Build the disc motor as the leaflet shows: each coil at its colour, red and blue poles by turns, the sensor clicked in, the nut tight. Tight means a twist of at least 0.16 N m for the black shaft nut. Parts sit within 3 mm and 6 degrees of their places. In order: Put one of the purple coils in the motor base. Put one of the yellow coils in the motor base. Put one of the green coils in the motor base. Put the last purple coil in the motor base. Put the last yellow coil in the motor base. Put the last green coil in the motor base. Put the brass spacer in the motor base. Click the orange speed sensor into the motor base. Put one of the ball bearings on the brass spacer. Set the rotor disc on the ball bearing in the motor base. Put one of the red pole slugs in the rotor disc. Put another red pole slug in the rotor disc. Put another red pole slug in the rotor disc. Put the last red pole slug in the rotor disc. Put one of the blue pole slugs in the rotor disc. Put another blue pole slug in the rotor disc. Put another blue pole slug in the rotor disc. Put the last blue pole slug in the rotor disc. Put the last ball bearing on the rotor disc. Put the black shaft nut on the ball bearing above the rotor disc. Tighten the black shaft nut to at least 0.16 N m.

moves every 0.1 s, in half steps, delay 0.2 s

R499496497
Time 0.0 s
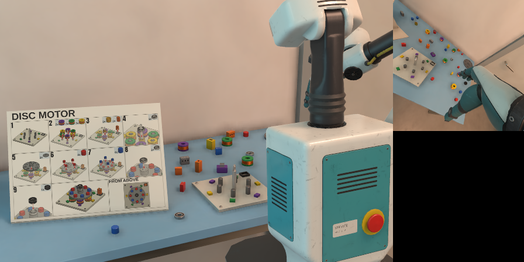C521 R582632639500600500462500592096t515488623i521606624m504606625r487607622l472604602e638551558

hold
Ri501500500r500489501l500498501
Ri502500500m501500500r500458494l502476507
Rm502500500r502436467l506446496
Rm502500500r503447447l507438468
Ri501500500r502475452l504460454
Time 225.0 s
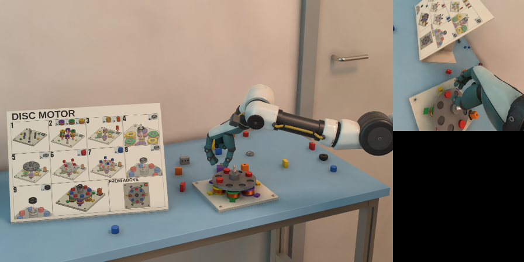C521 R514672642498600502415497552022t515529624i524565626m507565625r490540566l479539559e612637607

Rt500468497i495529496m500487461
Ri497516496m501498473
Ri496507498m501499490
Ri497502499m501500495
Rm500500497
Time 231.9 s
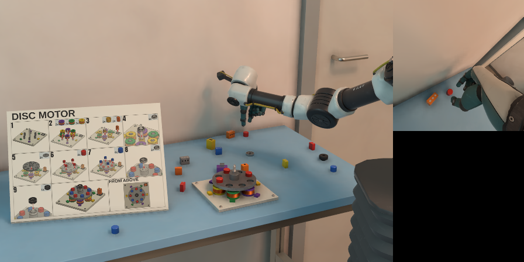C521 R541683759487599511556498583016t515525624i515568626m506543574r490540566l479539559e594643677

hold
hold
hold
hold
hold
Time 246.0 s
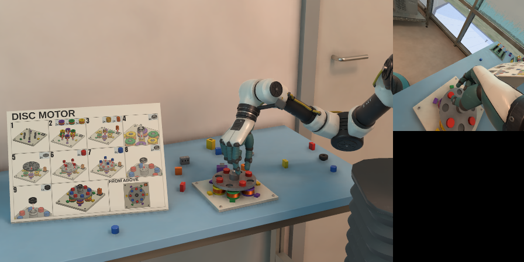C521 R530673637510599488434498425013t515527624i515567626m506543574r490540566l479539559e610660672

hold
hold
R502496499
hold
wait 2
Rt500499500i500502500m500500501
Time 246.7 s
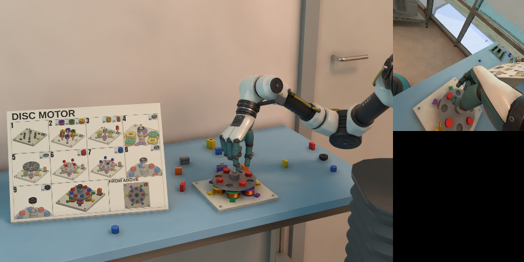C521 R530672637511599488434498425013t515527624i515567626m506543574r490540566l479539559e610659673

Rt500491502i500511501m500501510
Rt499477502i502524501m499514535
Rt500469500i506532499m498537547
Rt500469497i506525498m499558540
Ri506516497m501545519
Ri504507498m502527502
Rm502512499
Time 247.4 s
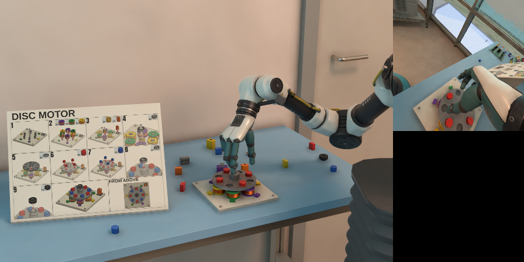C521 R530672637511599488434498425075t515498625i520599626m504575622r490540566l479539559e610659672

hold
B497501496
B488504484
B475509467
B463514452
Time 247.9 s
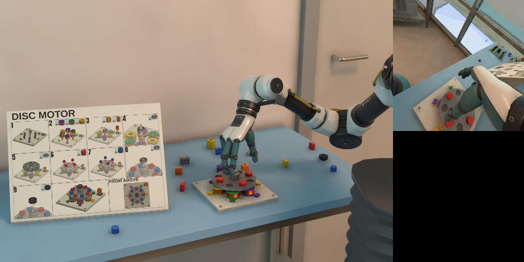C521 R530672637511599488434498425096t515488623i524606624m506606625r490540566l479539559e610659672

B454517441
B450519435
B450519434
B453518438
B461515448
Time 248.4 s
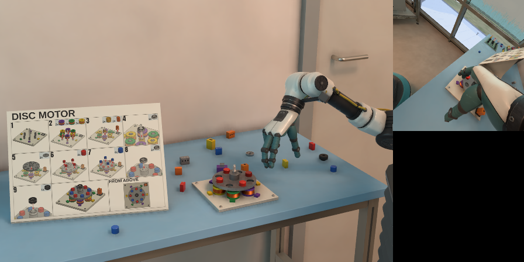C521 R564671646508599486421498438096t515488623i524606624m506606625r490540566l479539559e649659667

B471511462
B484506479
hold
hold
hold
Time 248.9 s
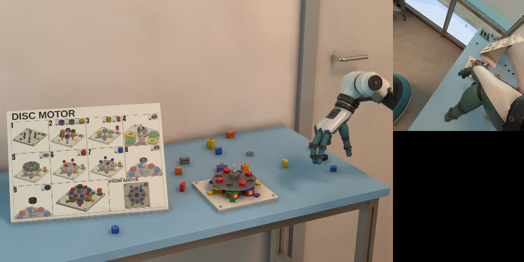C521 R596671649505599485412497452096t515488623i524606624m506606625r490540566l479539559e682659655

hold
hold
hold
hold
hold
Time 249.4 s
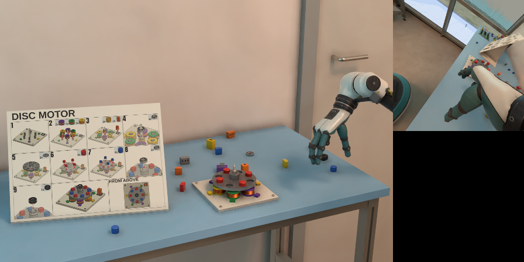C521 R595672650506599485412498452096t515488623i524606624m506606625r490540566l479539559e683659655

hold
hold
hold
R506498509503510499500t500505502i500492502m500494500
R509502526504522501500t500512502i500484502m500488500
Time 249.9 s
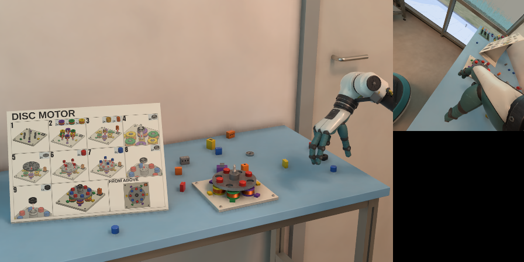C521 R595672650506599485412498452096t515488623i524606624m506606625r490540566l479539559e683659655

R516508544507538500500t500511501i500485501m500488500
R522510558508550498500t500512501i500489500m500488500
R525512567510558499500t500507500i500491499m500488500
R524512572512562501500t500504499i500489500m500488500
R524512572512562501500t500502498i500489500m500488500
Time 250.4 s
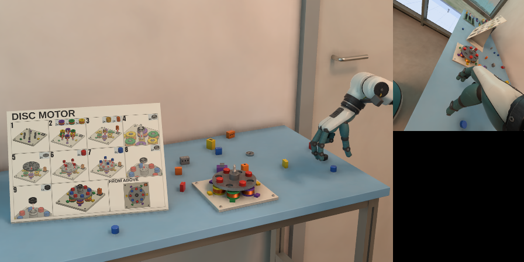C521 R599674661503599489402501482073t515502627i524588626m506591625r490540566l479539559e694652660

R523512570510560499500t500507499i500488500m500488500
R520512564510554499500t500510500i500495500m500489500
R515512553508546498500t500511500i500494500m500495500
R509516533506530499500t500511500m500496500
R504520515503514499500t500511500
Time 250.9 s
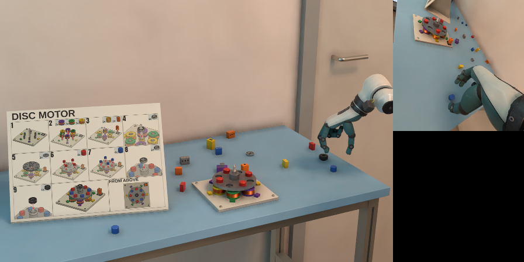C521 R605678680499600498406500535048t515511625i524573626m506573626r490540566l479539559e708639665

R502514504t500502499i500497499m500496499
Rt500503500i500499500m500499500
Rt500503499i500498499m500498499
Rt501509499i500497499m500497499r500500498l500501498
Rt500501500i499500500m500501500r500499500l500501500
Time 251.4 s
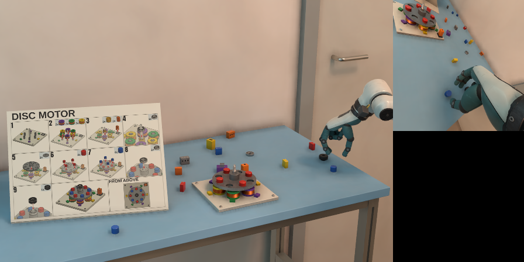C521 R606682684500600500410500544034t515520624i524569625m506569625r490540566l479539559e707645662

Rt500500501i500502501r500500501
Rr500500501l500500501
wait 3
R498514499501502498500
R496530499
R494540498
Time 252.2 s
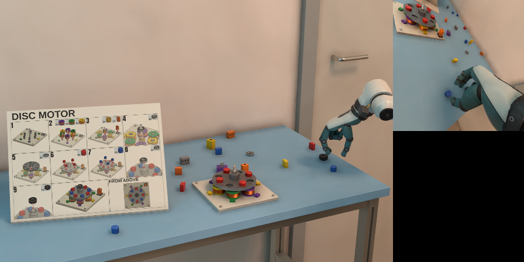C521 R606682684500600500410500544032t515523625i524570626m506570625r490540566l478539559e707645662

R496538499
R498534499
R499528497
R499516497
hold
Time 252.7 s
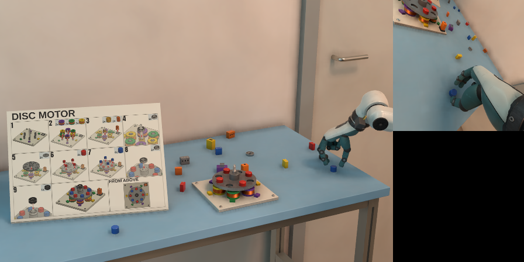C521 R605691684500600500411500545032t515524625i524570626m506570625r490540566l478539559e703658653

hold
Rt500508500i500493500m500494500
Rt500512500i500488500m500488500
Rt500507500
Rt500506500m500495500
Rt500504498i500498499m500500499
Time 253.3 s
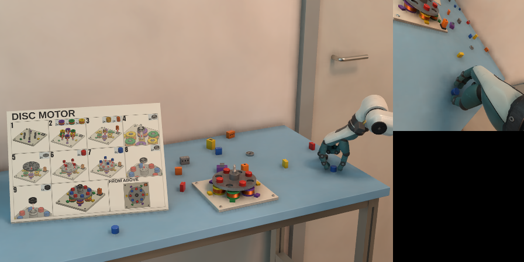C521 R605694684500600500411500545021t515529625i524564626m506565625r490540566l478539559e703660651

Rt501510497i499497499m500499499r500500499l501500499
Rt501514496i499495498m500495498r500500497l501500497
Rt501512497
Rt500508498m499495498r500500497
Ri499495498r500500497l500500498
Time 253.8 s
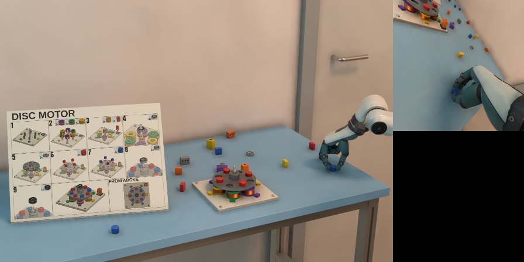C521 R605694684500600500411500545013t515533624i524561626m507562625r490540565l479539558e703659651

Rl501500498
Rr500500497l501501498
Rr500500497l500501498
R499492497
R498468496r500501497l500500498
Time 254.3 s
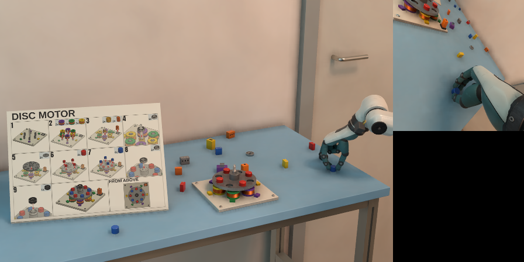C521 R605694684500600500411500545013t515533624i524560625m506561625r490540561l479540555e703659651

R492440494
R472420488l500501498
R452418482
R435440478500504500500t501509497r499501499
R428468474500510500500
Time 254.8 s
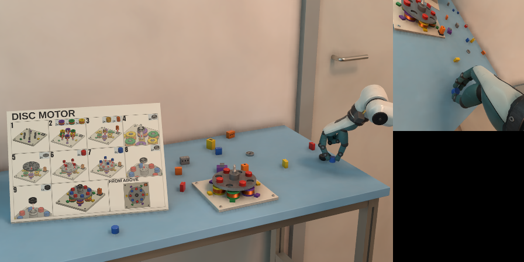C521 R603684683500600500411500545013t515533624i524560625m506561625r490541557l479540552e700657655

R422484469500512500500t501511497i499495499m500495498r499502499
R411490467501510498500t501512496i499494498m500494497
R400494462501510498500
R399498461502510501500
R394498461502510501500
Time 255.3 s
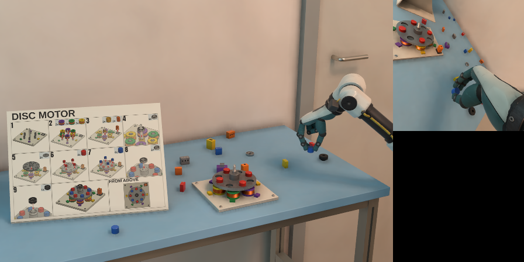C521 R582675677500600500414500552012t515533624i524560626m506561625r490542556l478541551e662671636

R396496462503510499500
R396496462503510499500
R400498462502512501500
R403498464502512501500
R416500468502512501500
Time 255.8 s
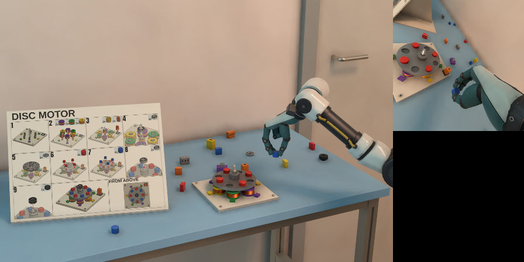C521 R554674667501600500419501559012t515533624i524560625m506561625r490543556l478541551e632664616

R428502474501510503500
R442510478
R455518482
R476528489
R495528497
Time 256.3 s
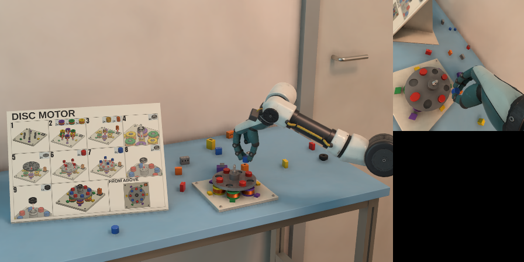C521 R533676659500600500425500566012t515533624i524560625m506561625r490543556l478541551e618652609

R503516499
hold
hold
hold
hold
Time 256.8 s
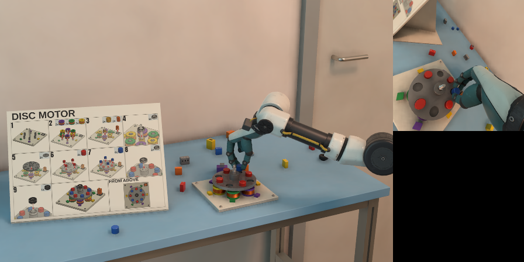C521 R529681658500600500425500566012t515533624i524560625m506561625r490543556l478541551e618652608

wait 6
R501498498502500501500
R501500498503500502500
R501502496505500503500
R501504496
R499504497
R501504498
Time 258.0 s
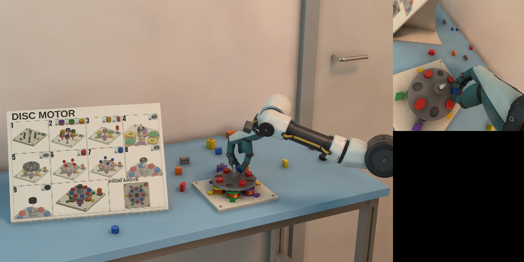C521 R529682658498600502425497566012t515533624i524560625m506561625r490543556l478541551e618653607

R501502498
hold
hold
hold
Rt500506498i499497499m500497499
Rt501500500i500499500m500499500
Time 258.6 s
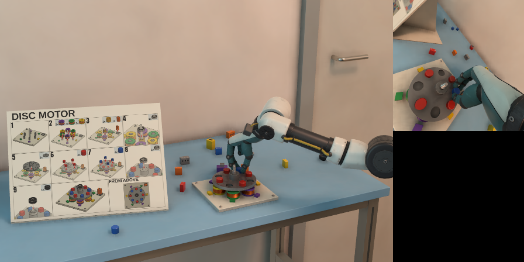C521 R529684658498600502425497566012t515533624i524560625m506561625r490543556l478541551e619653607

Rt500498500i500502500m500502500
Rt500497500i500504500m500504500
hold
hold
Ri500502500m500499500r500499501l500499501
Ri500501500m500499500
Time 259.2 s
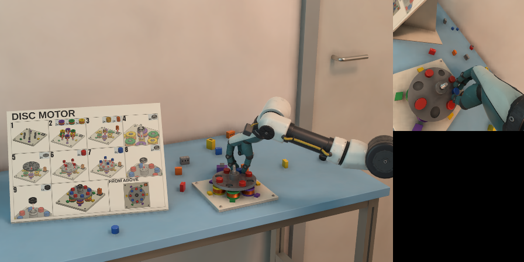C521 R529684658498600502425497566019t515530624i524563625m506564625r490543556l478541551e619653607

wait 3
R502494497
hold
Rr500500502l501500502
Rt500499500m500501500l501499504
hold
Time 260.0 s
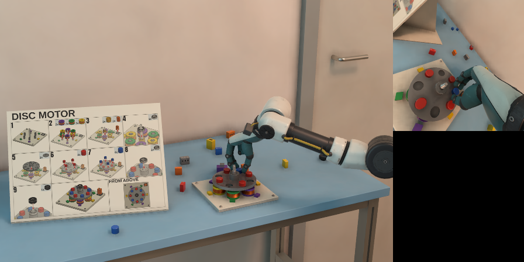C521 R529684658498600502425497566020t515530624i524564625m506564625r490542557l478541552e619653607

Rr500500502l500500502
R501490498l500500501
R501480498r500500502
R499470497t500494500i500506500m500505500r500500502l501500501
R499462494l501500502
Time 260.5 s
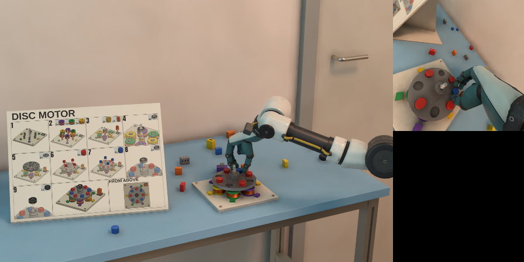C521 R529683658498600502425497566021t515529624i524564625m506565625r490541560l478540556e619653607

R497450493r500500502l501499502
R494436491r500500502l500500502
R487426484498492499500r500500502l500500502
R481426478498474499500r500500502
R478436476498464496500
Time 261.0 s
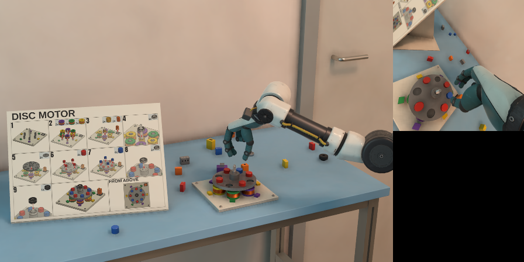C521 R528670657498600502424497565032t515524624i524570625m506570625r490541563l479539558e616650607

R478450478498468496500r500499501
R485470483498478499500r500499501
R494484491
R501494496
hold
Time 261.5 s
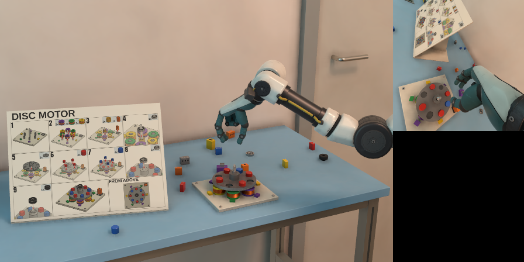C521 R523658652500600500411500545032t515523624i524570625m506570625r490541566l478539560e610640609

hold
B502501502
B507502507
B514504514
B522506521
B529509528
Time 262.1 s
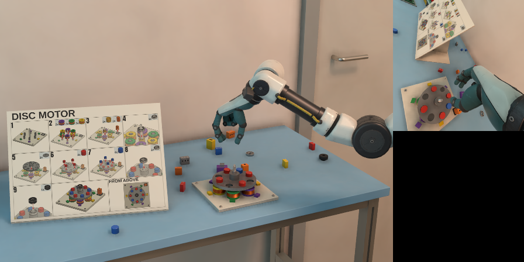C521 R520658650499600500410499544032t515523624i524570625m506570625r490540566l478539560e609640609

B534511534
B539512538
B542513541
B542514542
B542514542
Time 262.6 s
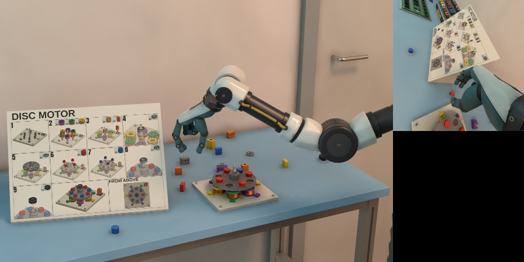C521 R490658632500600500405500533032t515523624i524570625m506570625r490540566l478539560e586640602

B541514541
B538512538
B534511534
R506496500500500500500 B529509529
B523507523
